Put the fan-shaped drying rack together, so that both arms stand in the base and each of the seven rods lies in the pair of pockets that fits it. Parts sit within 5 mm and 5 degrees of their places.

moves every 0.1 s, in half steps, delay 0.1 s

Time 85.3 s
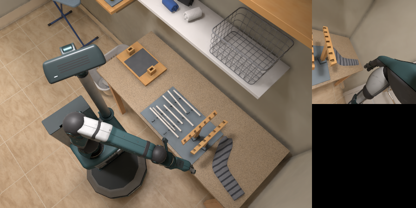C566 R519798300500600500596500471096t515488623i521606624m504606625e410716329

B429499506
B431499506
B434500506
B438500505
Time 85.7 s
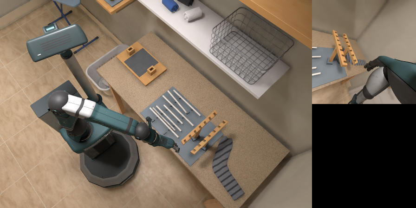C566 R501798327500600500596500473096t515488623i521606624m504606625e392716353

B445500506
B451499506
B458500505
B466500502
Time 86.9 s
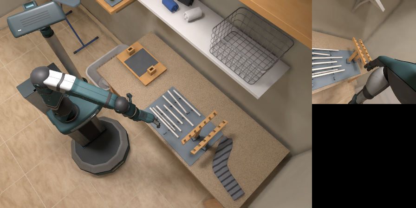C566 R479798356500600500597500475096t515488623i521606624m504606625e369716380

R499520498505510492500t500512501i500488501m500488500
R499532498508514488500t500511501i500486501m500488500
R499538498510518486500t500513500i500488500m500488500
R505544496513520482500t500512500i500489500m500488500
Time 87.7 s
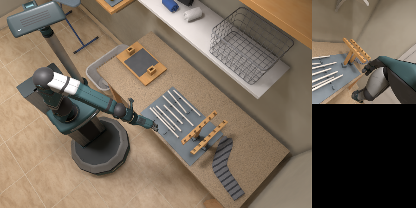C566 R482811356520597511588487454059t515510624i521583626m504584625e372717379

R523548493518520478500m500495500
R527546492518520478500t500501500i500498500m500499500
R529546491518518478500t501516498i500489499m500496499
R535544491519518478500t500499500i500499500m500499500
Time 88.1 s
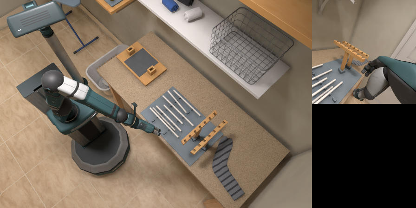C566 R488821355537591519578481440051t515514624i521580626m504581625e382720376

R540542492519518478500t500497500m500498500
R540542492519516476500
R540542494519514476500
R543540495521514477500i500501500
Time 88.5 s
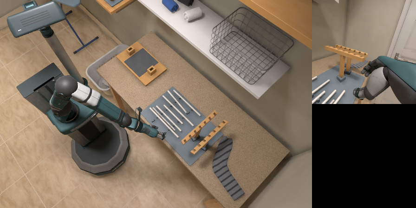C566 R496830353554580526566479428048t515516624i521578626m504579625e395726373

R545540496523514476500
R547540493523512476500
R548540493522512479500
R551540494524510478500
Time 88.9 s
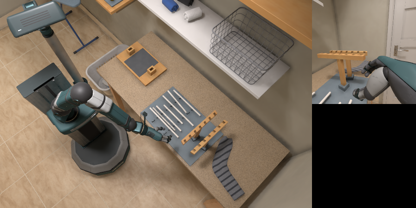C566 R506838353569565532555481419050t515514624i521579626m504579625e409735369

R554538495523510476500
R558538495523508476500
R564536495524506478500
R574534498524506478500
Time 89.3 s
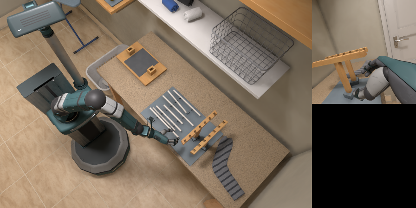C566 R519845352580548537547488413050t515514624i521579626m504579625e421749367

R580532498524504478500
R577526499521502482500
R564520500519502487500
R546514498514502491500
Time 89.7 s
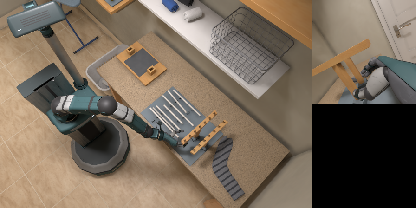C566 R535851352587529541543496410050t515514624i521579626m504579625e431765366

R529508498508500493500
R514502497
hold
R499498498500500500500
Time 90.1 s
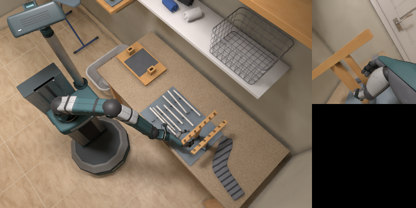C566 R543853352588521542543500410050t515514624i521579626m504579625e434773367

R499500498
R502500499t500505500i500495500m500495500
R507500502
R515498507500498500500t500505500i500494500m500495500
R524498512t500501500i500499500m500499500
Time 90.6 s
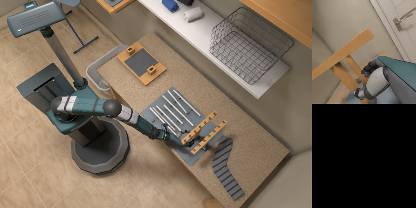C566 R543853352588521542543500410043t515517624i521576626m504576625e435773367

R530498517500496500500t500510498i500493498m500497499
R530498517t500502500i500499500m500498500
R526498514500498500500t500511498i500492498m500496499
R519498510500498500500t500498501i500502501m500501501
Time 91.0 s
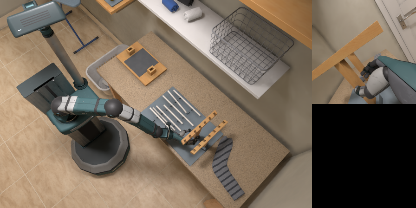C566 R549853356587521544545500411032t515524624i521570625m504573625e436776368

R514500508t500497501m500500501
Rm500501501
hold
Rt500499500
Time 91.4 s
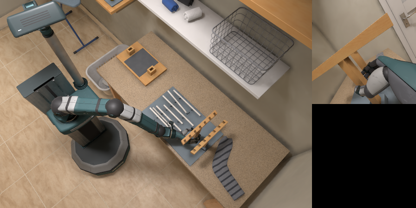C566 R552853357587521545546500411035t515522625i521572625m504572626e437778369

hold
R500500500t500507500i500494500m500494500
Rt500506500
Rt500506500i500494500m500494500
Rt500505500i500494500m500494500
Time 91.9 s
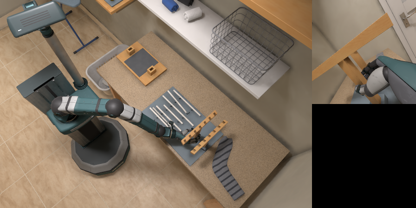C566 R552853357587521545546500411026t515526625i521567626m504567626e437778369

Rt500505500i500494500m500494500
Rt500505500i500494500m500494500
Rt500505500i500494500m500494500
Rt500501500i500499500m500494500
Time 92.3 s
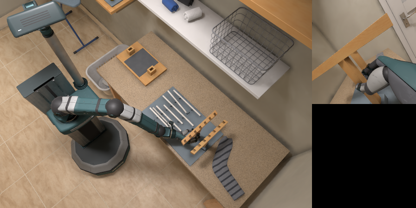C566 R552853357587521545546500411016t515530625i521561626m504561626e437778369

Rt501515495i499490496m500495497
Rt503531487i499481492m500491495
Rt505542478i499475487m501487492
Rt505540480
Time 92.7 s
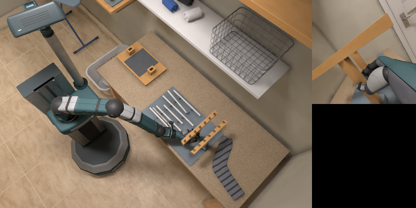C566 R552853357587521545546500411012t515532624i521559625m504560626e437778369

Rt505539480i498474487m501486493
hold
hold
hold
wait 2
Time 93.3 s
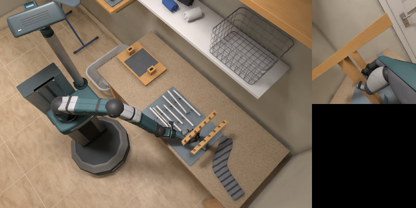C566 R552853357587521545546500411011t516533624i522559625m505559625e437778369

R500496500
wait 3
R500496500
R500492500500500500500
R500488500
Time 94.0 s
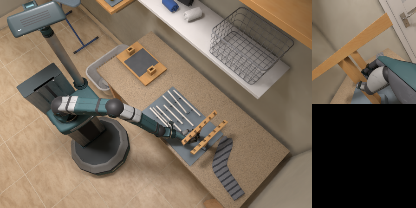C566 R552852357587521545546500411011t516533624i522559625m505559625e436777369

R500486500
R498482501
R498478501
R498476501
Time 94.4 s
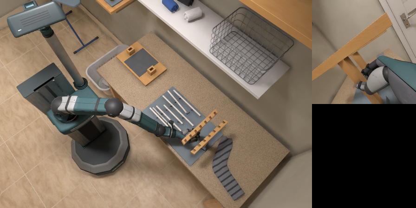C566 R552850357587521545546501411011t516533624i522559625m505560625e436775369

R500476500
R502470499
R503464501
R500460500
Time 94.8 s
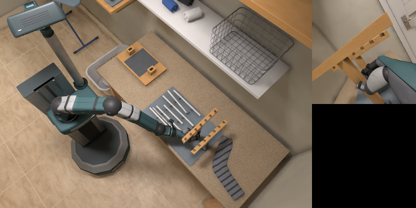C566 R552844357587521545546500411011t516533624i522559625m505560625e435771370

R500458500
R499462498
R498466501
R498472501
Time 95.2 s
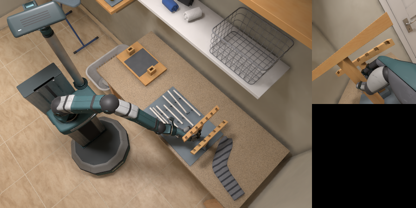C566 R552836357587521545546500411011t516533624i522559625m505560625e432766370

R500480500t506539480m499485493
hold
R500496500
hold
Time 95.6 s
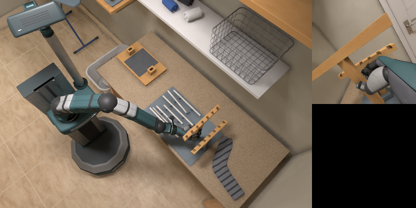C566 R552832357587521545546500411011t516533624i522559625m503560625e431763370

hold
B498500500
B494500500
B487500500
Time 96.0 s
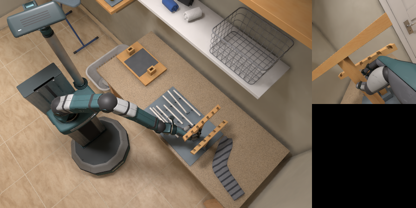C566 R552832358587521545546500411011t516533624i522559625m503559625e430763371

B480500501
B473500501
B466500501
B460500500
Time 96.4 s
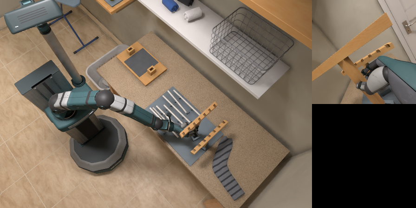C566 R547832363587521545546500411011t516533624i522559625m503559625e426763376

B454500500
B449500500
B444500501
B439500501
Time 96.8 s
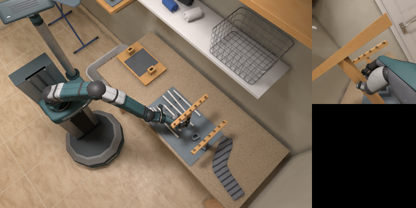C566 R535832377587521545546500411011t516533624i522559625m503559625e413763390

B435500500
B432500500
B429500500
B427500500
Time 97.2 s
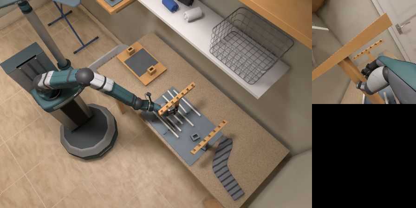C566 R517832398587521545546500411011t516533624i522559625m503559625e396763411

B426500500
B425500500
B425500500
B425500500
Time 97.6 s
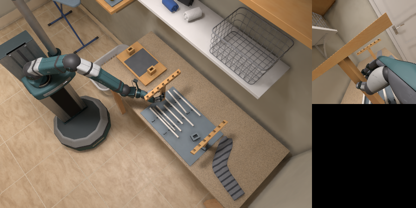C566 R496832421587521545546500411011t516533624i522559625m503559625e375763434

B426500500
B428500500
B431500500
B435500500
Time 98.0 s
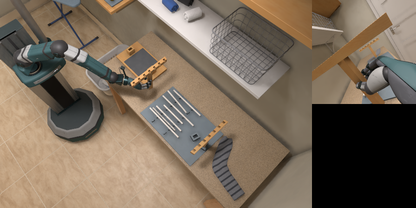C566 R476832445587521545546500411011t516533624i522559625m503559625e354763457

B439500500
B443500500
B447500500
B453500500
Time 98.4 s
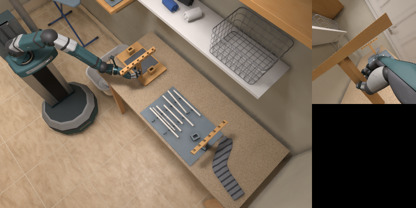C566 R458832464587521545546500411011t516533624i522559625m503559625e337763477

B459500500
B465500500
B472500500
B479500500
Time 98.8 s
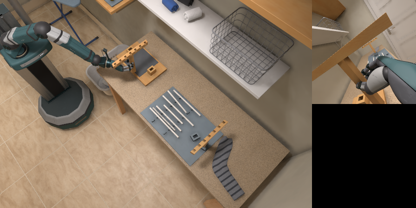C566 R447832478587521545546500411011t516533624i522559625m503559625e325763491

B486500500
B492500500
hold
Rt505540479i497474487m502485492
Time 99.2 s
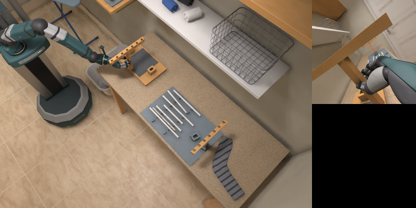C566 R442832483587521545546500411011t516533624i522559625m503559625e321763496

hold
hold
R499498503
R498498511500498500500
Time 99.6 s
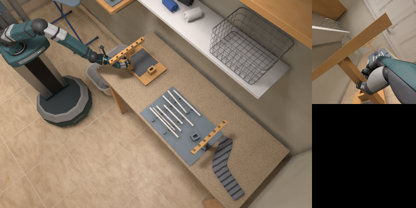C566 R442832483587521545546500411011t516533624i522559625m504559625e321763496

R497498527500496500500
R495500544500494500500
R496500557499492498500
R494500564499490498500
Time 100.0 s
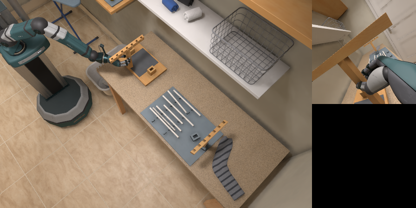C566 R442832488585521548549500413011t516533624i522559625m504559625e321762498

R494500569502490499500
R492500571502490499500
R493500573500490500500
R493500573500488500500
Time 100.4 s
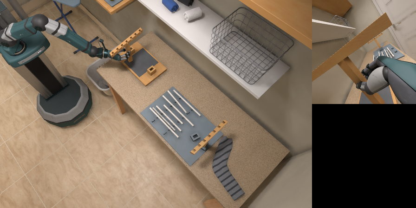C566 R440832502582520553554500416011t516533624i522559625m504559625e321761503

R493498573500488500500
R493498573500488500500
R495502572500488500500
R497508565500490500500
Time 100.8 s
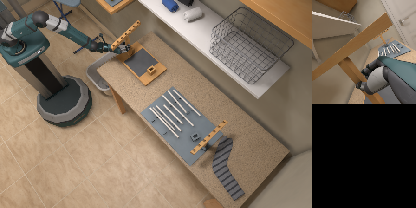C566 R439833518578520560561500421011t516533624i522559625m504559625e321760509

R498510552500492500500
R497510537500494500500
R496508525
R499504513502498499500
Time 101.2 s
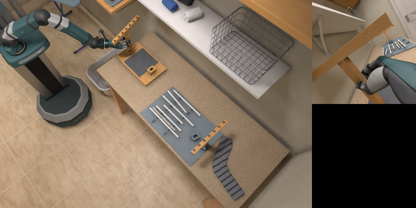C566 R439835529574521564565500424011t516533624i522559625m504559625e321762513

hold
hold
hold
hold
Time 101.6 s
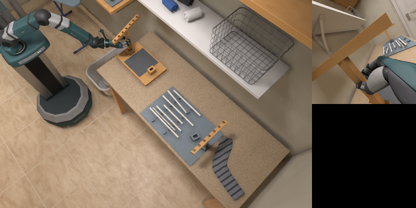C566 R438835531574520565566500425011t516533624i522559625m504559625e321762514

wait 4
R498502501
R499506503
R499510503
R498508501
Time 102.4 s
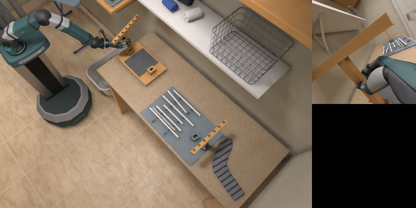C566 R438836531573520565566500425011t516533624i522559625m504559625e322763514

R498504501
hold
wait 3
R500500500
R502502499
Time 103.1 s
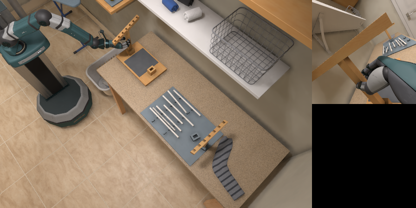C566 R438837531573520565566500425011t516533624i522559625m504559625e322764514

R500504500
R497504499
R497504499
R499506498
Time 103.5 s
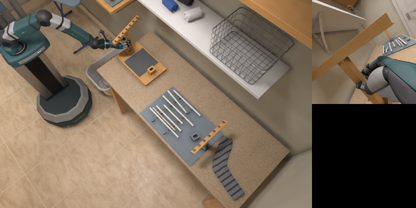C566 R438838531573520565566500425011t516533624i522559625m504559625e322764514

R500506500
hold
R498500501
hold
hold
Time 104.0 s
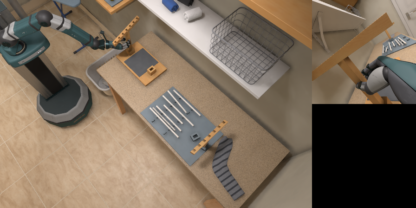C566 R438840531573520565566500425011t516533624i522559625m504559625e323765514

hold
R500502500
R500508500
R500512500
R500514500
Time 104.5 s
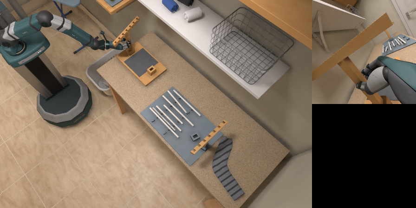C566 R438841531573520565566500425011t516533624i522559625m504559625e323766514

R500516500
R500518500
R500518500
R497518499
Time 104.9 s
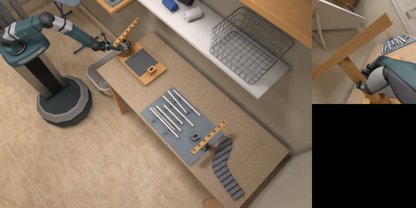C566 R439845531573520565566500425011t516533624i522559625m504559625e324769514

R497516499
R499512498
R499510498
R500510500
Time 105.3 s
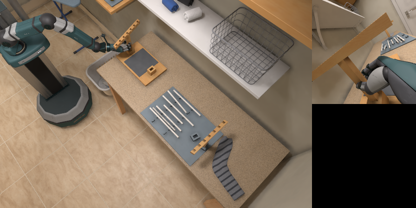C566 R438848531573520565566500425011t516533624i522559625m504559625e325771515

R500508500
R498508501
R498506501
hold
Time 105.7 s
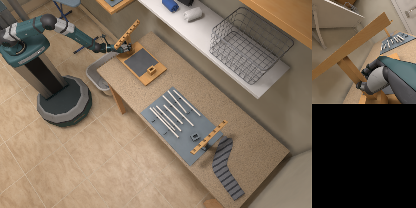C566 R438850531573520565566500425011t516533624i522559625m504559625e326773515

R500502500
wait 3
R500498500
R500496500
R500494500
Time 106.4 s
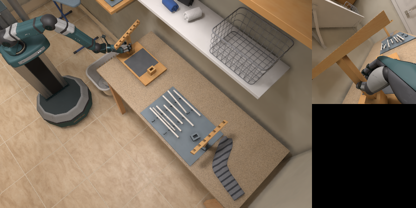C566 R438850531573520565566500425011t516533624i522559625m504559625e326773515

hold
R499496498
hold
hold
R498496501
